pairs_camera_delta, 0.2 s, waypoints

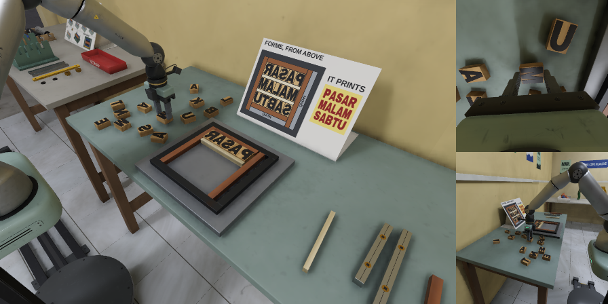R -244 -148 1003, 1 75 66, 77 42 -48, 49. Base. Camera 587, -1 -75 -66

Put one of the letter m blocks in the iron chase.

position x=+6 y=-14 z=-23 rotation rx=+0.0 ry=-4.2 rz=-3.6 grip=-11 | base forward=+0 left=-1 turn_left=+0.0
